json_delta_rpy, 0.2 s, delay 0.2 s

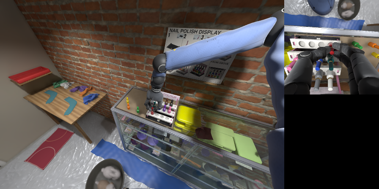R 616 -83 1225, 2 5 -100, 42 91 5, 4, tips 0 -14 176, 15 11 177, -15 15 178. Base. Head 0 40. Camera 143 -6 1768, 76 0 -65, 0 -100 0

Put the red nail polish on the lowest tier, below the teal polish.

{"arm": {"position": {"x": 0.3, "y": -0.3, "z": -4.5}, "grip": 0.00}}
